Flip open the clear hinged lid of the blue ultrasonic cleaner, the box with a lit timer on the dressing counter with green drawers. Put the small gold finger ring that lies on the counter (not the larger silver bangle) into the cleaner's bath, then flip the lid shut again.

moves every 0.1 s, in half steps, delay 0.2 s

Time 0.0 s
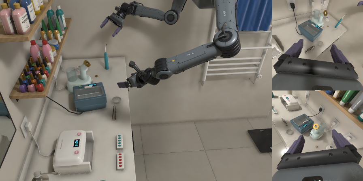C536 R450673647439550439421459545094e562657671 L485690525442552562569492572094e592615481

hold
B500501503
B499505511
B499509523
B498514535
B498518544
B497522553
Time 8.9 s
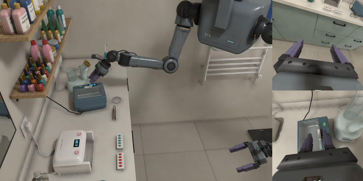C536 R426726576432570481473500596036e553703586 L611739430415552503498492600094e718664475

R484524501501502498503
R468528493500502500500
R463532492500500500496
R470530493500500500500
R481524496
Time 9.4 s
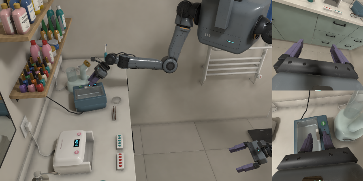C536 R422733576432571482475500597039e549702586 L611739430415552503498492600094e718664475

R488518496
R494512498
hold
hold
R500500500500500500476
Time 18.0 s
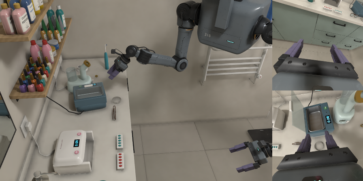C536 R456717576433572485478500598048e570711606 L611739430415552503498492600094e718664475

R510514530501502498500e517504560
R521532581501506496500e565500484
R525542597500508493500e580496428
R520548603500510493496e555490424
R503548608502512491500e520492450
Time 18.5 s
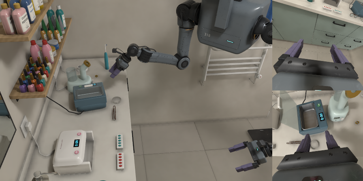C536 R460723589435575488482500598051e579711607 L611739430415553503498492600094e718664475

R492550610503512490500e489496469
R477546606501514488506e457496470
R464546601500516487500e430496477
R447544593501518486500e411498505
R435542589502518484500e402498536
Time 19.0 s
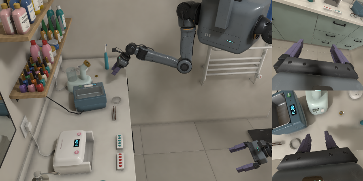C536 R456736618442581496494501600047e573709594 L611739430415553502498492600094e718664475

R426538582502518484500
R419536574502520484500
R415536569500518483500e388470555
R413532565499518484500
R429524551500516487500
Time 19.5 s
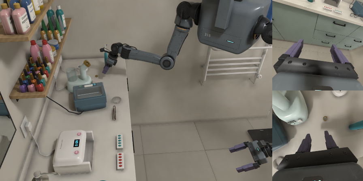C536 R436748639455589504511501599047e544705606 L611739430415553503498492600094e718664475

R449516537500510490500
R474510521502506494500
R491502508501502498500
hold
hold
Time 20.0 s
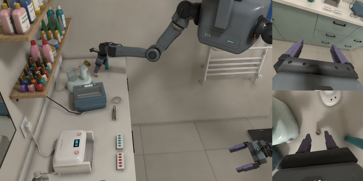C536 R424752648463593507519500598047e528697614 L611739430415552503498492600094e718664475

R497506500500500500503
R494516501500500500497
R490526503
R489534504500500500492
R489534504
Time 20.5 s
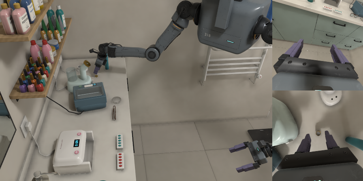C536 R423756648463593507519500598050e527696614 L611739430415552503498492600094e718664475

R490530503502502501490
R494524501
R497518500500500500500
R497512500
R497506500
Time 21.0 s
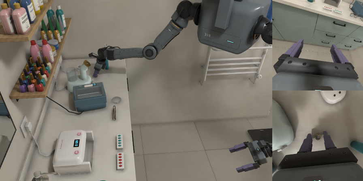C536 R421763648463593508520500598040e524694614 L611739430415552503498492600094e718664475

hold
R500502500
R500502500500500500474
hold
hold
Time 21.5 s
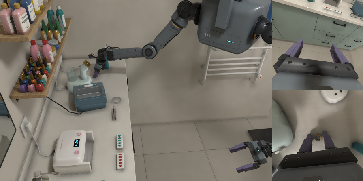C536 R420764649463593508520500598040e523693615 L611739430415552503498492600094e718664475

hold
hold
hold
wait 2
R503486500
R506470499
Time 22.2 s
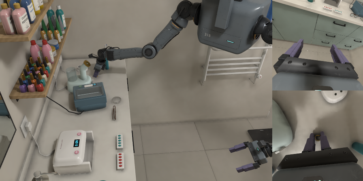C536 R420764648463593508520500598022e523693615 L611739430415552503498492600094e718664475

R512452491500498500500
R524438478500494500500
R542438454500488500500
R558446433500482500500
R566452420500480500500
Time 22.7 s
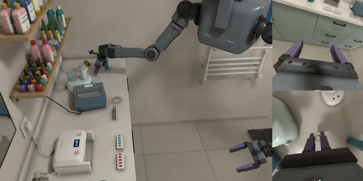C536 R425752645462592506516500599022e531699611 L611739430415552503498492600094e718664475

R566452412500478500500
R561452406498476499500
R552454401498476499500
R540460395498478499500
R525466388500478497500
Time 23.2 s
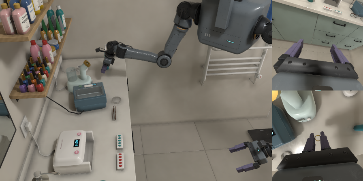C536 R442738622461592499496500600022e549707609 L611739430415553503498492600094e718664475

R501474386500478497500
R479482386500480500500
R458492390500482500500
R443500397500486500500
R429506408500490500500e441464443
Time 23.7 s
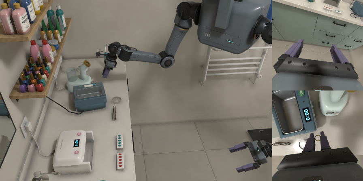C536 R443731591463592491477500597022e545705606 L611739430415552503498492600094e718664475

R423512419500492500500e439456444
R436512442
R456508462499496502500
R480506483
R495502496
